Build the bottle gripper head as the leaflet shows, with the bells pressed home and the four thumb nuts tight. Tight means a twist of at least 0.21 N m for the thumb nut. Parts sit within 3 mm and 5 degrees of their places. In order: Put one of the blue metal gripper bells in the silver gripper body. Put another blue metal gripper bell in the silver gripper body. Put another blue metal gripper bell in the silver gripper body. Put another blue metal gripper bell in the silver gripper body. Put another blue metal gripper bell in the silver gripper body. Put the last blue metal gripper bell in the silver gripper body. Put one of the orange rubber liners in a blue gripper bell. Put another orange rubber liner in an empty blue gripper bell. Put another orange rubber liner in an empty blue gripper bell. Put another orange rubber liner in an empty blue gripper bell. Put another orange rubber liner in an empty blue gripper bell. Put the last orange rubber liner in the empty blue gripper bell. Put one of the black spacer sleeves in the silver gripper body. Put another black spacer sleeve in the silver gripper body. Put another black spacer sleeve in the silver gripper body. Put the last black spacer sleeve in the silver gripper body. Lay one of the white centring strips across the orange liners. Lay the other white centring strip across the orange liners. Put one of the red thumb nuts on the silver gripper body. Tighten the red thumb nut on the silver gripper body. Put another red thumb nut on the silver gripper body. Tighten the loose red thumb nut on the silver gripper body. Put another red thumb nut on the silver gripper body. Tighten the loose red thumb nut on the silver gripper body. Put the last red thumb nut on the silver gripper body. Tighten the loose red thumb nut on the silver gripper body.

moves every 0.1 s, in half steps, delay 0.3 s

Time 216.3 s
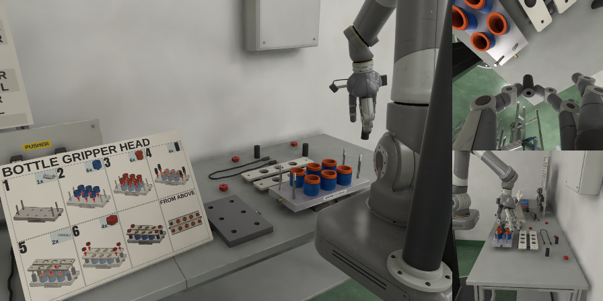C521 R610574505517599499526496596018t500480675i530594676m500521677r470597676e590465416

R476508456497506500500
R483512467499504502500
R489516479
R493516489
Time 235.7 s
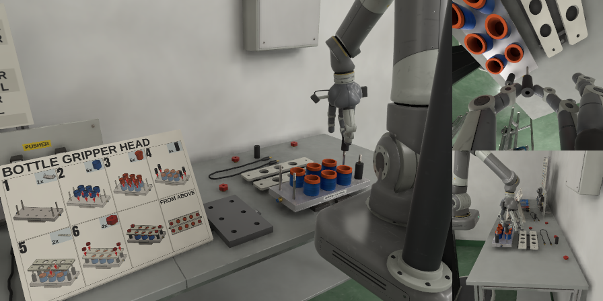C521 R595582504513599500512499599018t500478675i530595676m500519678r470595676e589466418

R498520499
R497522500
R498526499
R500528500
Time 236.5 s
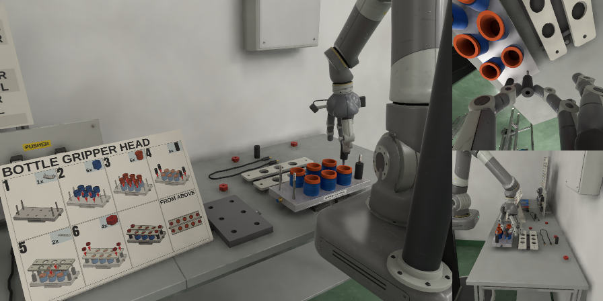C521 R595591504513599500512499599018t500478675i530595676m500519678r470595676e589467423

R500522500
R500518500
R503514500
R502512501
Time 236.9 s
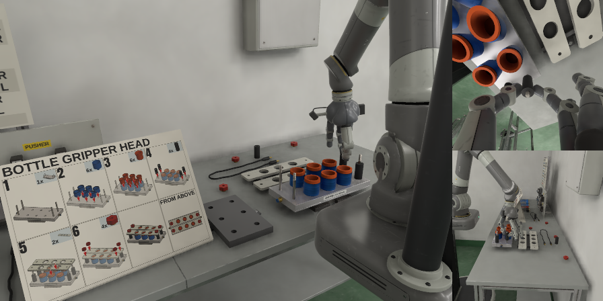C521 R594597504512599500512498599018t500478675i530595676m500520678r470595676e589468427

R502508501
R500504500
hold
hold
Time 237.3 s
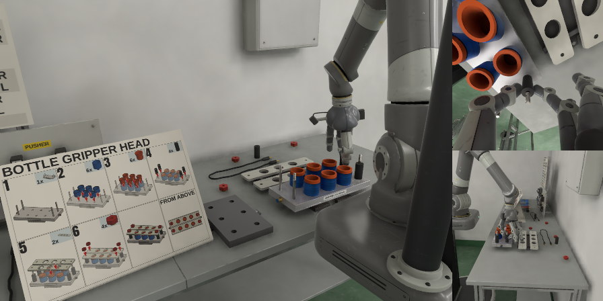C521 R595600504512599500512498599018t500478675i530595676m500520678r470595676e589468429

R500500500t500507498m500490497
Rt500502499m500496499
Rt500499500m500501500
Rt500498500m500502500
Rt500497500m500503500
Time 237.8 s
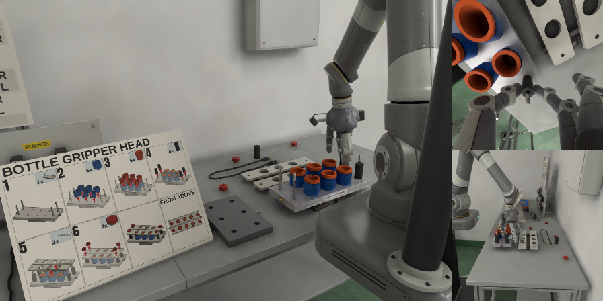C521 R595601504512599500512498599019t500478675i530595676m500520678r470595676e589468429

Rt500496500m500504500
Rt500492500i500514493m500508500r500514492
Ri500520489r500517491
Ri500520488r500517490
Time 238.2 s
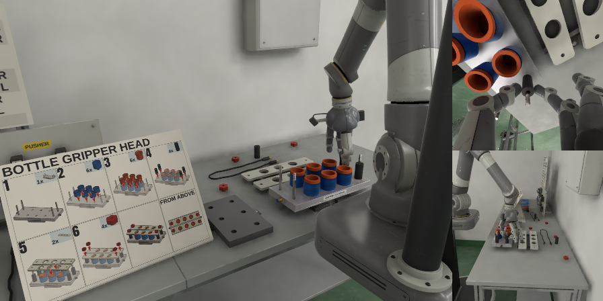C521 R595601504512599500512498599025t500475676i530595676m500524678r470595676e589468429

Ri500515489r500516489
Ri500510492r500512491
Rt500499500i500507494r500509492
hold
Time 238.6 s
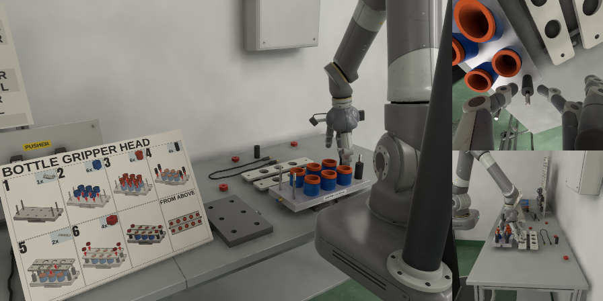C521 R595601504512599500512498599039t500468676i530619662m500530678r470618663e589468429

Rr500504496
Ri500501499r500505496
Ri500501499
R500494500
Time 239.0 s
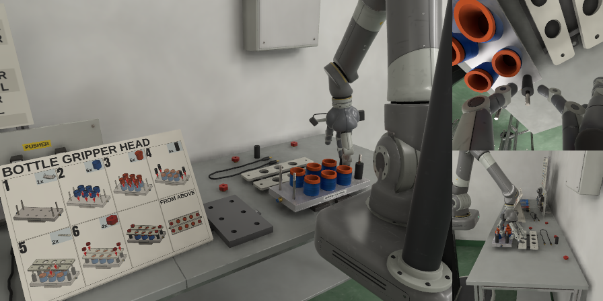C521 R595601504512599500512498599039t500467676i530624658m500530678r470620661e589468429

R498488499
R497480500
R499470502
R499458502
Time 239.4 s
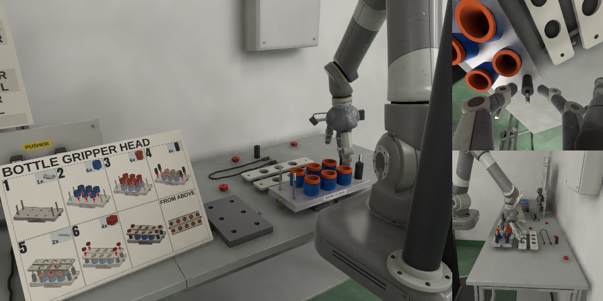C521 R595599504512599500512498599039t500467676i530625657m500530678r470625657e589468428

R498450503
R494450508497494500500
R489456514497488500500t500499500m500501500
R480468525497480500500
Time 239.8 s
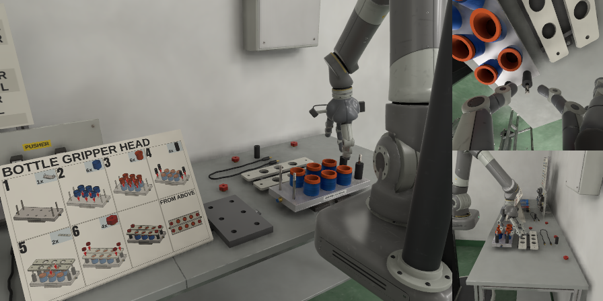C521 R594591505512599501512498599039t500467676i530625657m500530678r470625657e589466422

R471480534496474499500
R468490541496468499500
R467496543497464500500
R467500535496464502500
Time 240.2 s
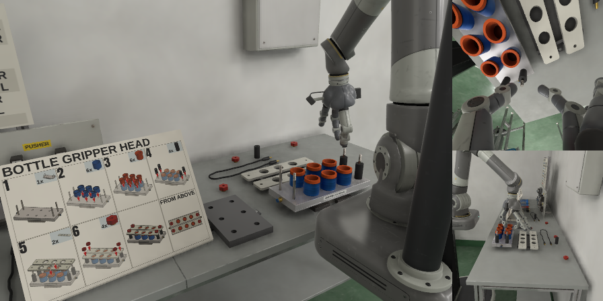C521 R590583510512599500497500600041t500467676i530625657m500531678r470625657e588467423

R468504531498466503500e505508529
R470506530500466503500
R473508525502466504500
R470510525502464504500
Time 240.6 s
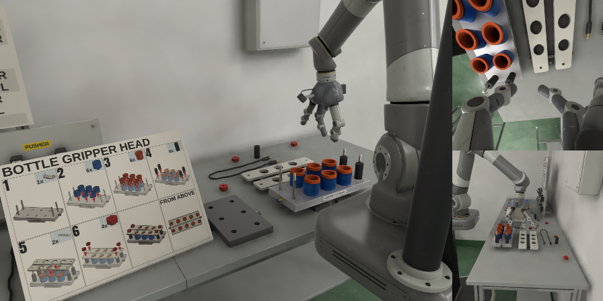C521 R582583518511599500470503595041t500467676i530625657m500531678r470625657e588469431

R472512526502464504500
R472512526504466505500
R472512524504466505500
R470510525503466502500
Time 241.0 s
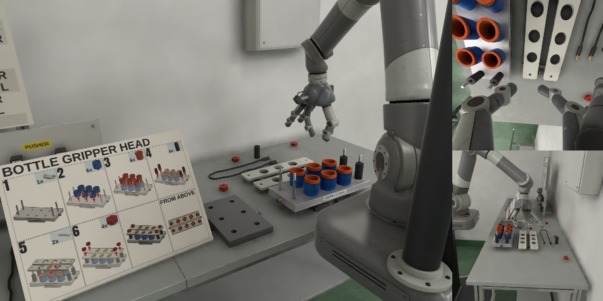C521 R576585524508600504445501584041t500467676i530625657m500531678r470625657e588470435

R470510530503466502500
R468510528505464504500
R470508525505464504500
R473508525504466501500
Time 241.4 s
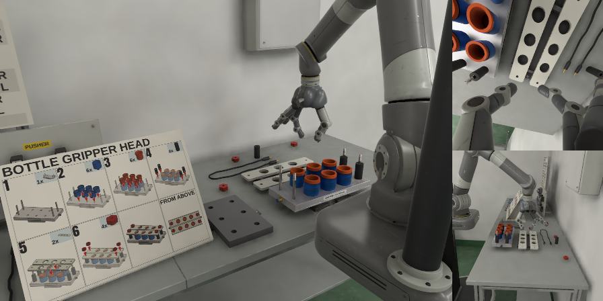C521 R569588530504600507425498567041t500467676i530625657m500531678r470625657e588472440

R474510528506466502500
R472512526506466502500
R473510525506466502500
R470508525506464502500
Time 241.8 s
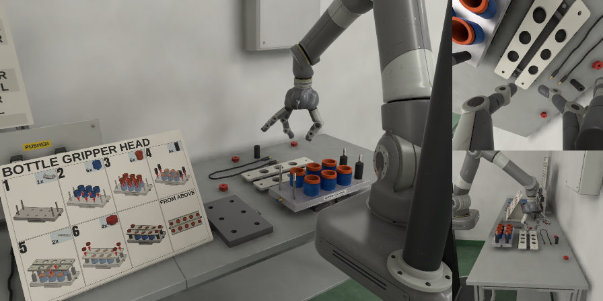C521 R563590536500599511410495544041t500467676i530625657m500531678r470625657e589475445

R472508526506464499500
R472510526506466499500
R470512525507466501500
R468512531507468501500
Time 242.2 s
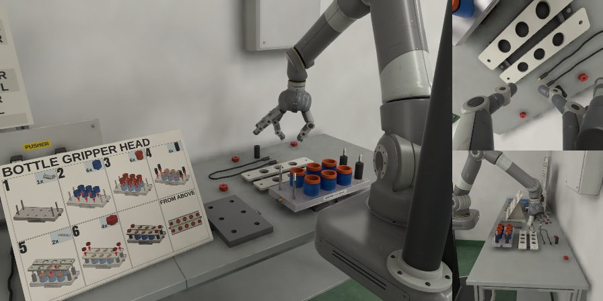C521 R557592542496599514402494517041t500467676i530625657m500531678r470625657e589477450

R465514536506468499500
R456518544505470496500
R452524549504472495500
R452526552504472495500
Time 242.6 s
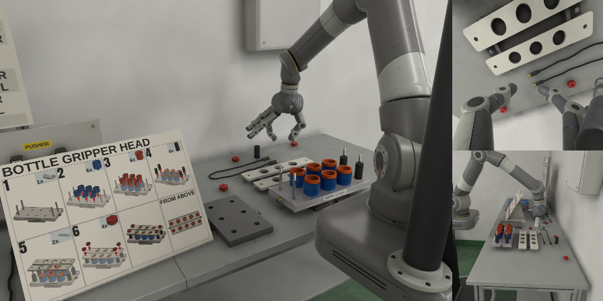C521 R549595548493598517401494491041t500467676i530625657m500531678r470625657e589481456

R454526553504472495500
R456524550502476497500
R463522545502480497500
R472518536504486498500
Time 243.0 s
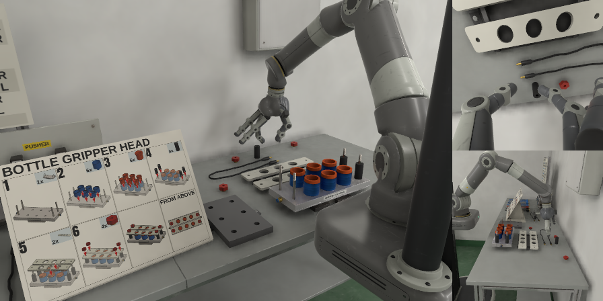C521 R539600560493598517405498470041t500467676i530625657m500531678r470625657e585491468

R478514528503492500500
R487510517
R493506509
hold
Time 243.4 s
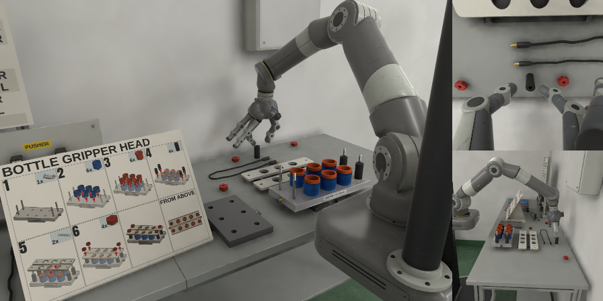C521 R532605568493598517409500459041t500467676i530625657m500531678r470625657e581500475

hold
hold
R499506502
R499514502
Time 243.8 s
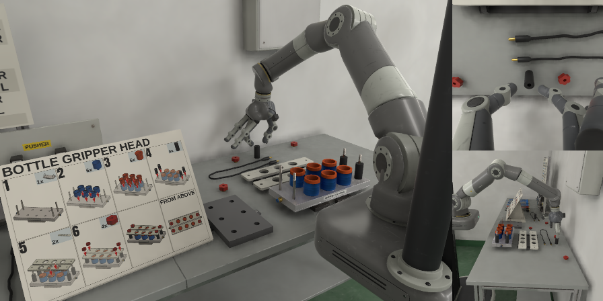C521 R531605569492598517409500459041t500467676i530625657m500531678r470625657e580501476

R497524500
R496528502
R496524502
R497518500
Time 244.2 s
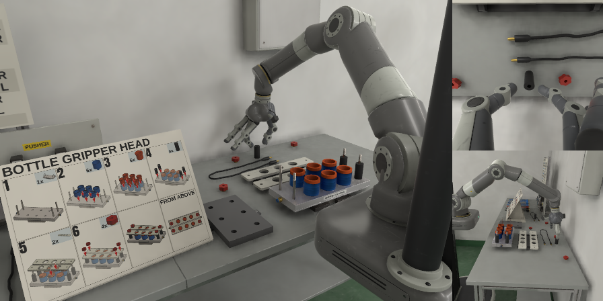C521 R530609569492598517409500459041t500467676i530625657m500531678r470625657e580502477

R498512499
R498506499
hold
hold
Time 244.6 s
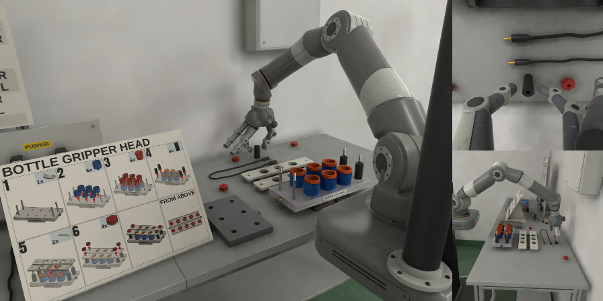C521 R530613569492598517409500459041t500467676i530625657m500531678r470625657e579504479

hold
Rt500505500m500495500
hold
Rt500505500m500495500
Rt500505500m500495500
Rt500505500m500495500
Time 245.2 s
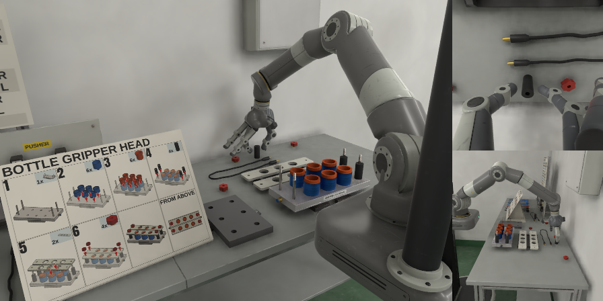C521 R530613569492598517409500459037t500468676i530625657m500529678r470625657e579504479

Rt500505500m500495500
Rt500505500m500495500
Rt500505500m500495500
Rt500501500m500498499
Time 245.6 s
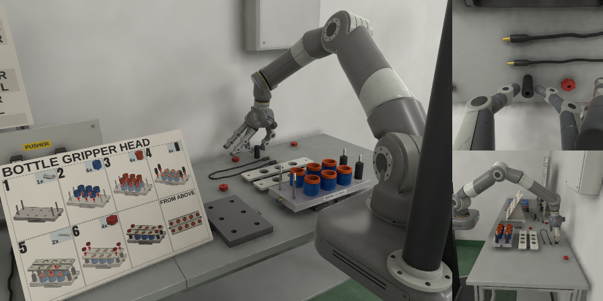C521 R530613569492598517409500459025t500474676i530625657m500523678r470625657e579504479

Rt500503499i500498502m500493498r500498501
Rt500506497i500493506m500488495r500494505
Rt500509496i500493506m500485494r500493506
Ri500492506r500492506
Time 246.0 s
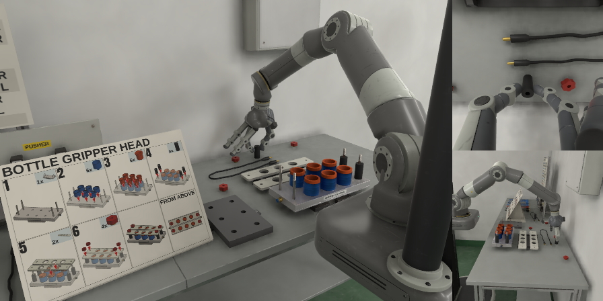C521 R530613569492598517409500459020t500477676i530624657m500521678r470624657e579504479

Rt500509497i500492506m500485495r500492506
Ri500492506r500492506
Ri500492505r500492505
Ri500492505r500492505
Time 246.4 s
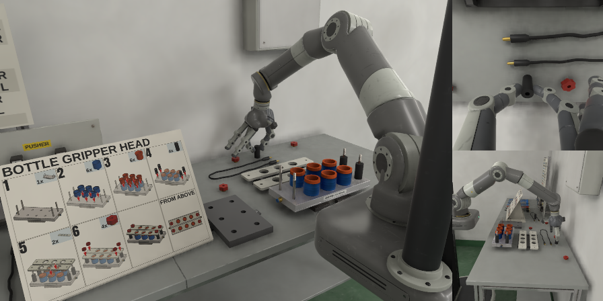C521 R530613569492598517409500459018t500478675i530615665m500519678r470615665e579504479

R500498500i500492505r500492505
R501492498i500492505r500492505
R501484496i500493504r500492504
R500476490500502500500
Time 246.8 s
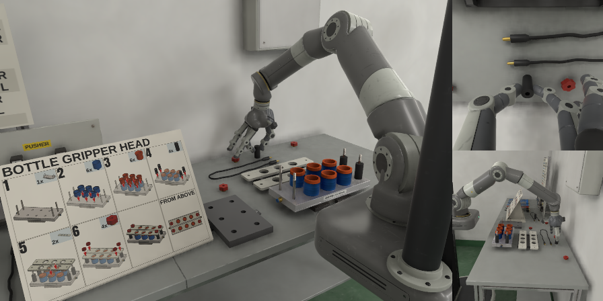C521 R530613569492598517409500459018t500478675i530605671m500519678r470605671e579504479

R502468478500504500500r500496502
R504460465499508502500i500498501r500497501
R504456445499512502500
R503458424498516503500
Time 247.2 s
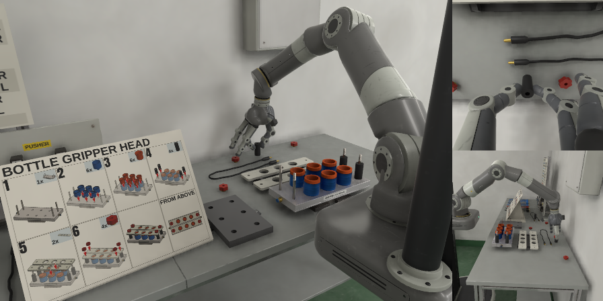C521 R530608567493598517408500460018t500478675i530599675m500519678r470597675e580500476

R503462411498520503500e515436435
R507462409498524503500
R510462409496524505500
R510460409496526505500
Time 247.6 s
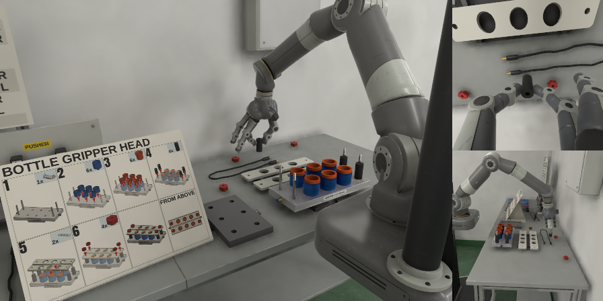C521 R531598549492598518403497474018t500478675i530598676m500519678r470595676e582487463

R508460408496526505500
R505462405495526504500
R502462406495528504500
R501462407495528504500
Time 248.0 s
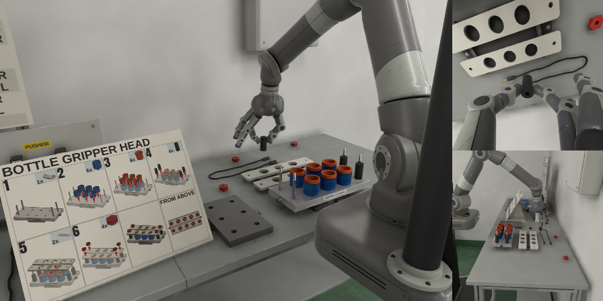C521 R533590531492598519401494491018t500478675i530598676m500519678r470595676e584475445

R501462407496526505500
R503458408496526505500
R504460410496524502500
R505468412496522499500
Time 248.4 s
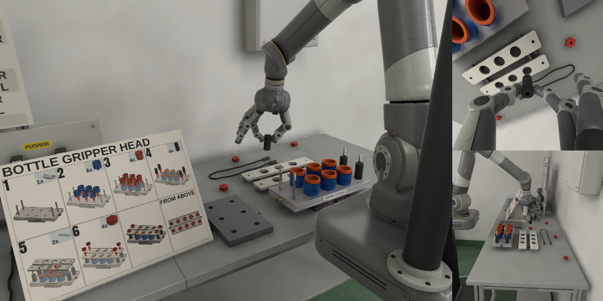C521 R534582511492598519401490512018t500478675i530598676m500519678r470595676e584467424

R504478420497518498500
R504484427498516493500
R506490434497512490500
R505496438497510490500
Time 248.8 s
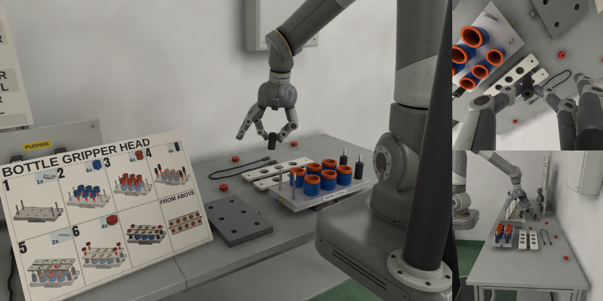C521 R535575492495598519405490528018t500478675i530598676m500519678r470595676e584464402

R505502448499508492500
R506508459501506493500
R505514474499504494500
R504518488
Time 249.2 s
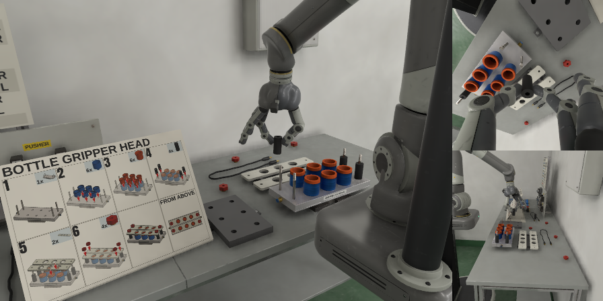C521 R537574478503598519407495537018t500478675i530597676m500519678r470595676e585464391

R502518497
R500516500
R500512500
R502506501
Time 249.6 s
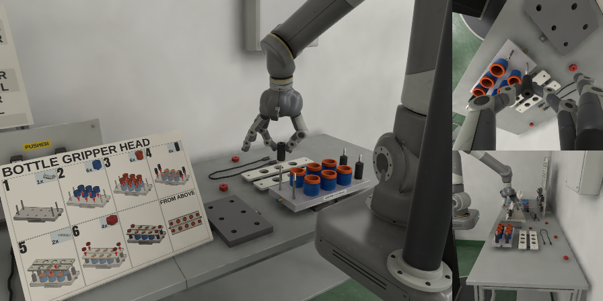C521 R538578474505598519408498538018t500478675i530597676m500519678r470595676e585464390

R502502501
hold
hold
R500502500
